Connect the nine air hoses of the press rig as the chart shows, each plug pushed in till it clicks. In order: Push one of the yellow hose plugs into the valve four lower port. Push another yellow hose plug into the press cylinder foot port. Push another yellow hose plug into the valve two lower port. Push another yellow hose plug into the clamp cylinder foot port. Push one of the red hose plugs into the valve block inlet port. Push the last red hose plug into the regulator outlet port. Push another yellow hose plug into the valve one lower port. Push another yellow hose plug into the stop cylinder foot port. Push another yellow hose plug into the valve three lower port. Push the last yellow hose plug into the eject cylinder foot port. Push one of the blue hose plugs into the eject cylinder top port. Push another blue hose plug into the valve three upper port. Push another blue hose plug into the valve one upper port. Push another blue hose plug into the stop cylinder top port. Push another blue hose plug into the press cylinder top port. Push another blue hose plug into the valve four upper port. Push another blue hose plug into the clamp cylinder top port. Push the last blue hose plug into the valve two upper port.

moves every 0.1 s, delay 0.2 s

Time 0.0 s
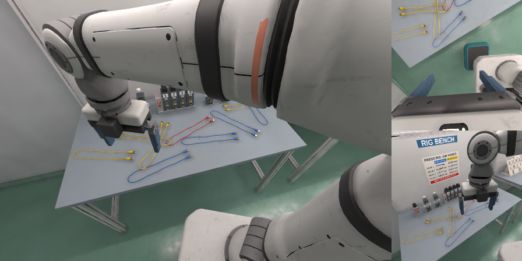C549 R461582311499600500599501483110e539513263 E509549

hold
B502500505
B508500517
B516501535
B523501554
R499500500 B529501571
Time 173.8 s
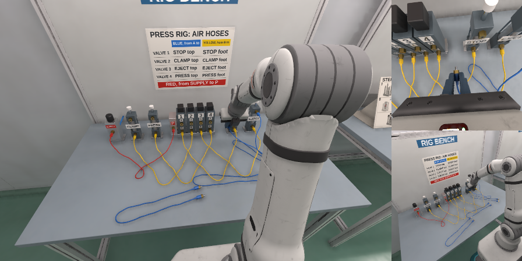C539 R537622408495591541600501509012e534522304 E494540

R466507505
R466508504
R466509505
R466510507
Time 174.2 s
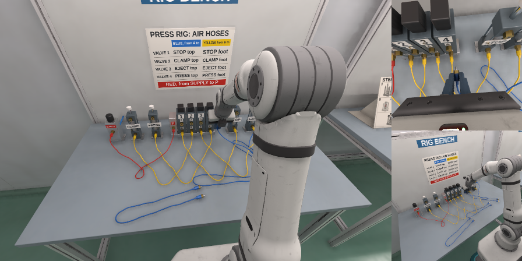C539 R524625410495591541600501509012e530523307 E494540

R468510510
R478510513500499501500
R491509516
R498506514
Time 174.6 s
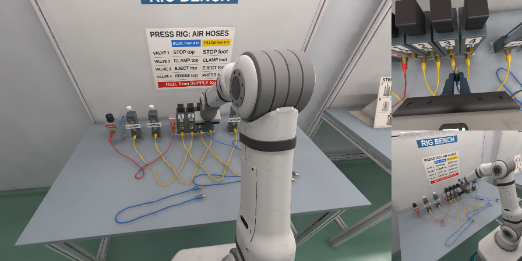C539 R508630414495591541600501510012e524527314 E494540

R500503509
R500501505
hold
hold
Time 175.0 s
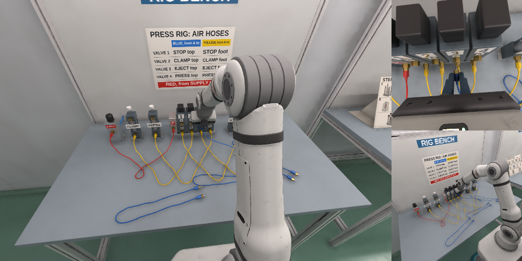C539 R507633419494591541599502510012e523529318 E494540

hold
hold
R500499501
R500499503500500499500
R500499503
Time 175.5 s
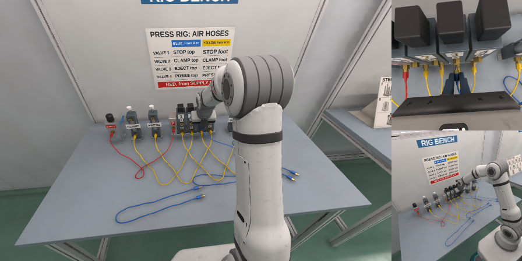C539 R507633420494591541599502510012e523529318 E494540

R500500503
R500500503
R500500504
R499501505
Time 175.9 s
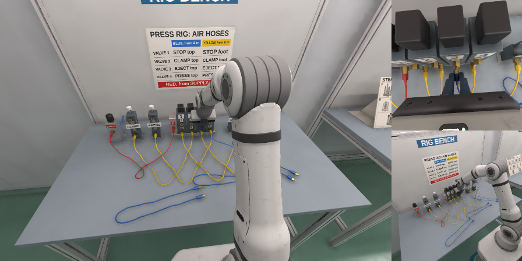C539 R507632421495591541599501510012e523530319 E494540

R499500505
R499501505
hold
hold
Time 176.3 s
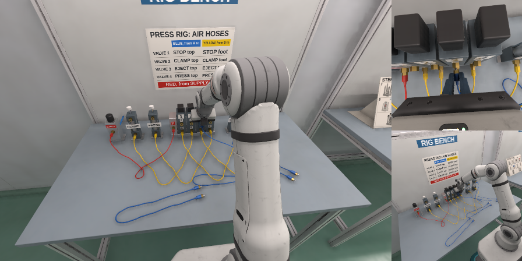C539 R507632422495591540599501510012e523530321 E494540

R499500505
R499500507
R499500508
R499500508
R499500507
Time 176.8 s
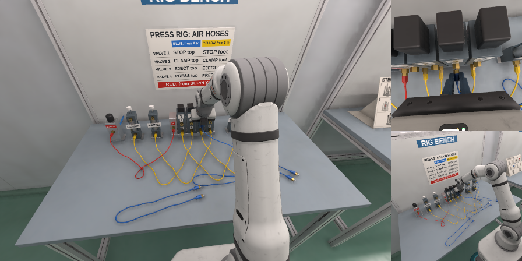C539 R507632423495592540599501510012e523531321 E494540

R499500507
hold
hold
hold
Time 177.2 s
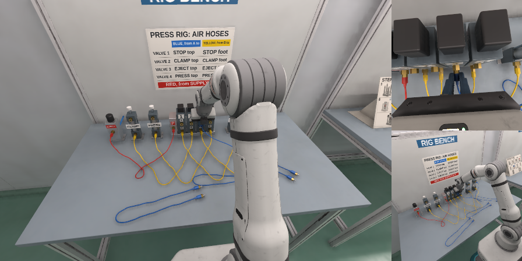C539 R507632424495592539599501510012e523531322 E494540

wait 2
R499500505
R500501503
R500500501
R501500500
R501499499
R501499498
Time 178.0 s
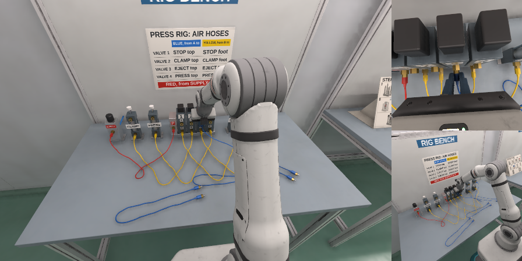C539 R507632423495591540599501510012e523531321 E494540

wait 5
R500499499
R500499500500501500516
hold
R500500500500500500500
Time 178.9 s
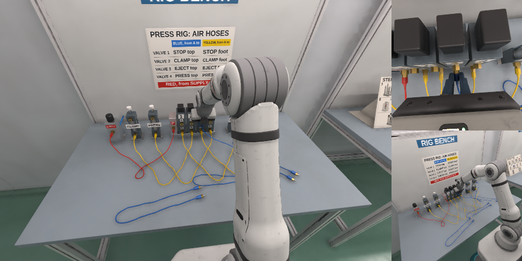C539 R507632423495591541599501510012e523530321 E494540

hold
hold
hold
R501491495
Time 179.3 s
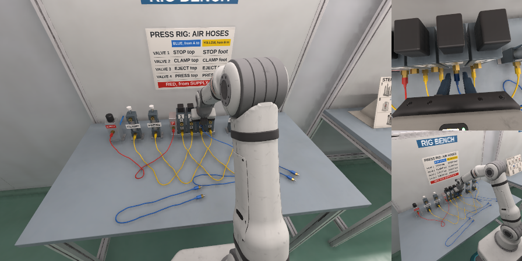C539 R507632423495591541600501510028e523530321 E494540

R502481489
R508471482500503500500
R516468478500507500500
R526474480500512500500
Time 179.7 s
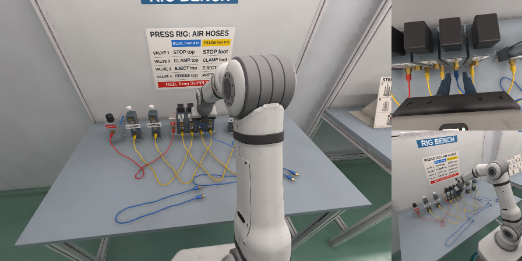C539 R509625419496591541600501508028e524527314 E494540

R532482485500516500500
R534489490500518500500
R534492491501518500500
R534494491501518500500
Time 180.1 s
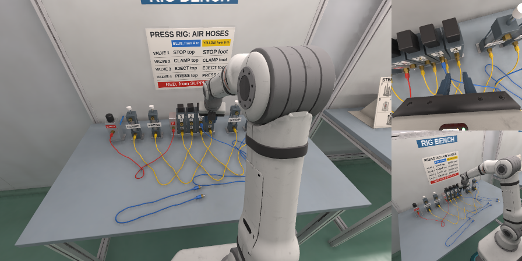C539 R521617412504591541599501486028e528522304 E494540

R534496490500518499500
R533498490499518499500
R533499489500518500500
R532500488500518500500
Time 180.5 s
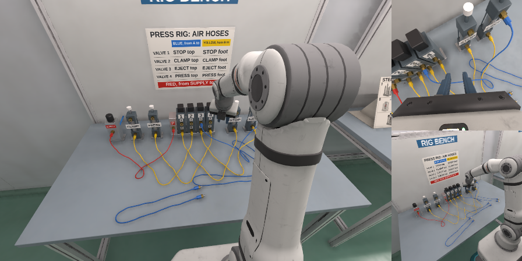C539 R536615407516591539592501460028e530521301 E494540

R532501487500518500500
R531501488500518499500
R531501488500518499500
R531501487500518500500
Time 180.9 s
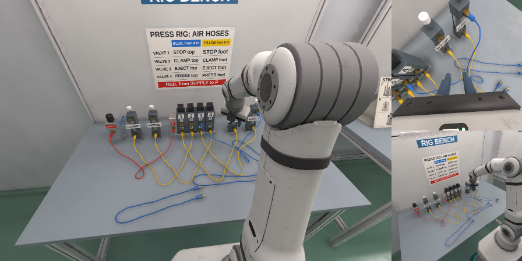C539 R550615402525591534578502437028e533520299 E494540

R530501487499518500500
R529502487499518500500
R528503487500518500500
R528504486500518499500
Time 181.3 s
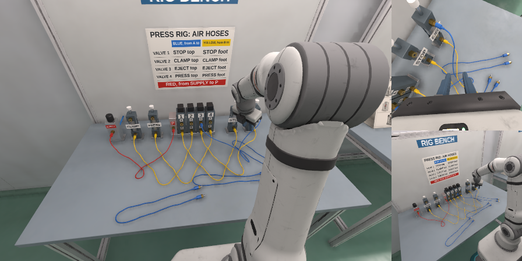C539 R563616396533591525558501419028e535521299 E494540

R528504485500518499500
R527506485500518500500
R526507484500518500500
R526508484500518500500
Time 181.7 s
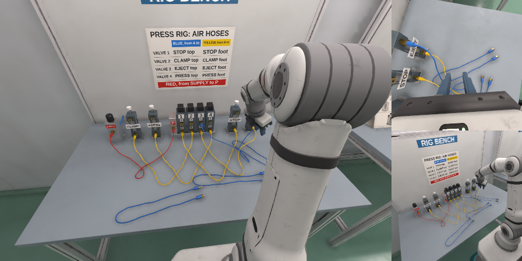C539 R574618390539591515534501406028e538521301 E494540

R526510483499518500500
R527512483499518500500
R527513484500517499500
R526514484500517499500
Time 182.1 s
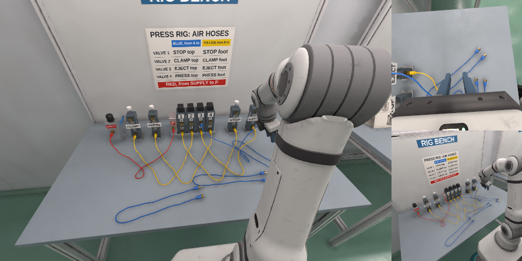C539 R586622382541591504507501400028e541522303 E494540

R525516485500518500500
R523517486500518500500
R521518485500518500500
R519519484500518500500
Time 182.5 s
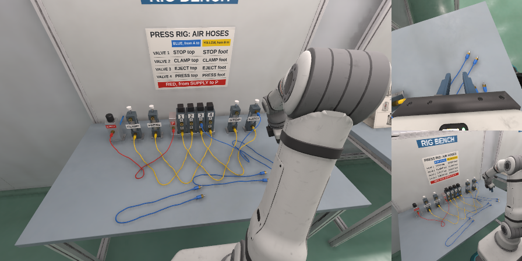C539 R596629376541591493481501402028e546525308 E494540

R518522484500518500500
R517525485500518499500
R515527485500517499500
R512525488499514500500
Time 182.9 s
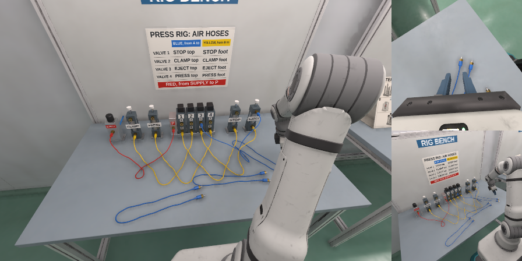C539 R604639369538591482455501411028e552528314 E494540

R509520492499511500500
R506514496500508500500
R503509497501506500500
hold
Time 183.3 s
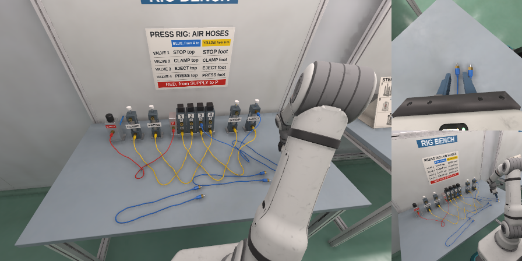C539 R608648365534591475440501420028e557533319 E494540

R501501500
hold
hold
hold
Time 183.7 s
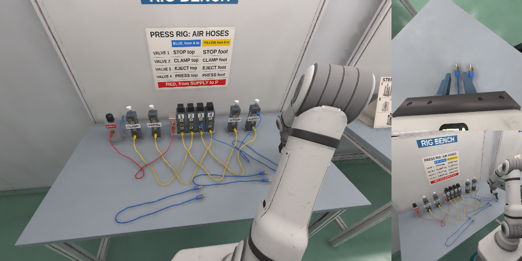C539 R609649365533591475438501422028e558533320 E494540

R500502499
R501505499
R502509499
R502512499
R502511498
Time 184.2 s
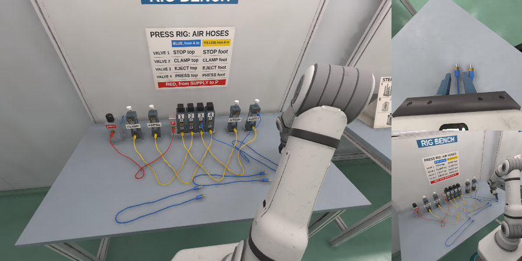C539 R609651365533591475438501422028e559534321 E494540

R502509497
R501506498
R501504499
hold
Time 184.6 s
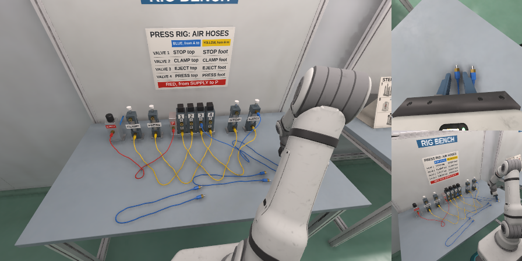C539 R610655364533591475438501422028e560536322 E494540

R500501499500500500472
hold
hold
hold
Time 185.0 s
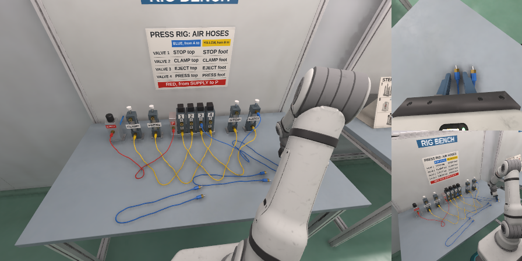C539 R610656364533591475438501422028e560536322 E494540

R502501501
hold
hold
hold
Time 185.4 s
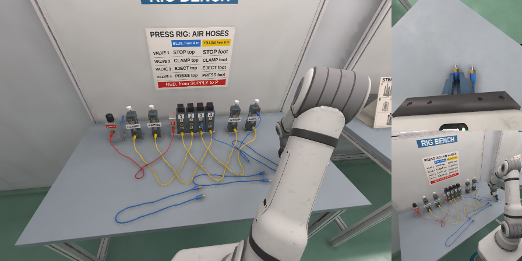C539 R610656364533591475438501422013e561536322 E494540

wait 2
R501491500500497500500
R501480500500494500500
R500466498500489500500
R498458497500485500500
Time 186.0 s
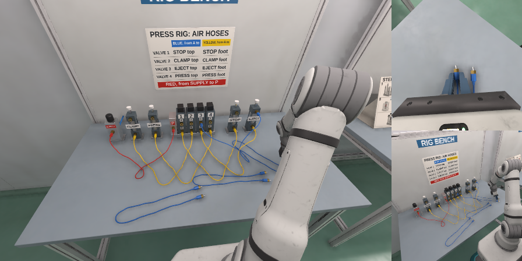C539 R610652364534591476441501419012e559534320 E494540

R495455494500483500500
R492458491499483500500
R488461489499483500500
R484463489500482500500
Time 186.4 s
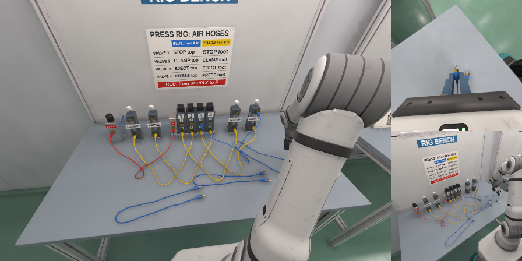C539 R608633362539591485462501407012e551524305 E494540

R481467489500482500500
R480471491500483500500
R478473495500483500500
R476474497500482500500
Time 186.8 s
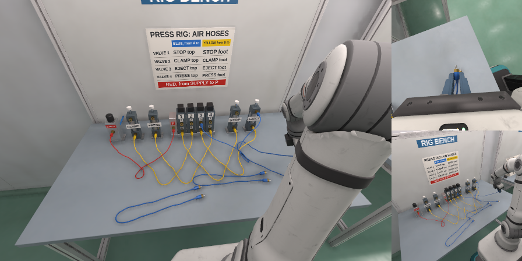C539 R601619357542591496488501401012e541518288 E494540

R474477498500482500500
R472479499500483501500
R469480499500483501500
R466481499500482500500
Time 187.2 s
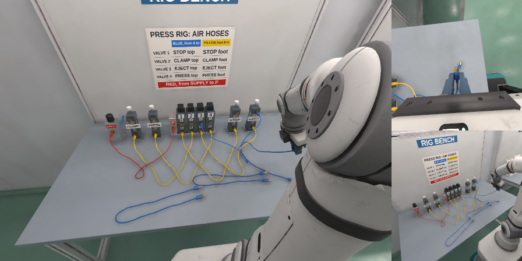C539 R590608356542591508515501401012e534516274 E494540

R464482499500482500500
R462484499499483501500
R461488499499483501500
R460492500500482501500
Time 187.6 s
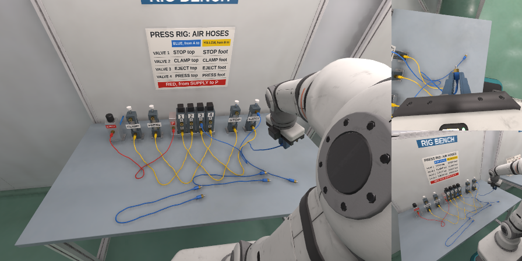C539 R574601356538591518541501409012e530516261 E494540

R459494502500482500500
R458494505500482500500
R455496509500482501500
R453497512500483501500
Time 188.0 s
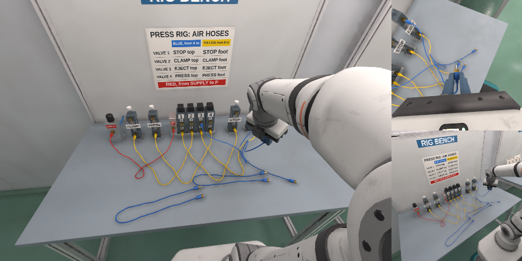C539 R557597357533590528564500423012e531517252 E494540

R452496515500483501500
R452496517500482501500
R453497519500483501500
R453499520500483501500
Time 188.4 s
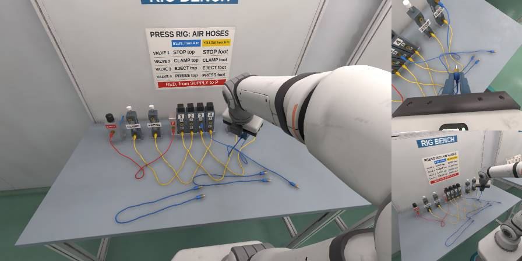C539 R537596363524591535582501442012e535517254 E494540

R453501521500483501500
R452503521500484501500
R454506522500485500500
R457508523500486500500
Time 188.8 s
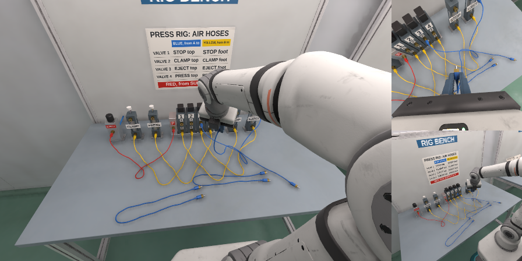C539 R516596371514591540593501464012e534516263 E494540

R464510521500488501500
R472510517500491501500
R480507512500494501500
R487503507500496500500
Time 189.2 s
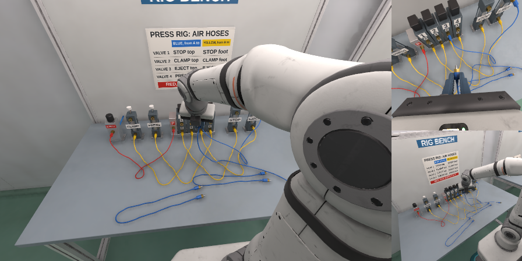C539 R501599380507591541598501481012e530516275 E494540

R493501503
hold
hold
R501500500500500501500
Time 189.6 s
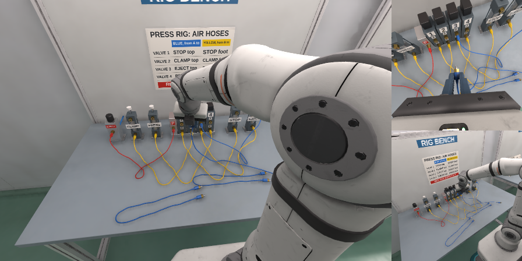C539 R497600382506591542599501485012e529516277 E494540

hold
hold
R496505506500498500500
R491511514500495500500
